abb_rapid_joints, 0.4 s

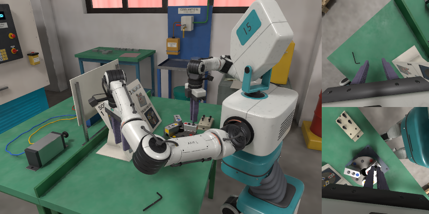R joints 110 7 -80 99 112 -98 -146, 329 36 158, 0 0 -100, -88 48 0, 11. L joints 136 74 -107 97 106 -115 -75, 380 440 198, 0 0 -100, 99 -16 0, 50. Torso joints 279. Base. Camera -234 885 697, 61 -67 -42, -74 -67 -2
T_ROB_R: MoveAbsJ [110.4,7.3,-79.9,99.4,112.3,-98.3,-145.5], vmax, fine, tool0;
T_ROB_R: g_MoveTo 10.6;
T_ROB_L: MoveAbsJ [136.1,74.0,-107.5,96.7,106.1,-115.1,-74.8], vmax, fine, tool0;
T_ROB_L: g_MoveTo 49.6;
Set_torso [279.3];
Set_base [0.0,0.0,0.0];

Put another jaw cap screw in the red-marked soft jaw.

T_ROB_R: MoveAbsJ [109.3,7.4,-80.6,100.4,111.1,-97.5,-145.1], vmax, fine, tool0;
T_ROB_R: g_MoveTo 0.0;
Set_base [-0.1,0.0,0.0];
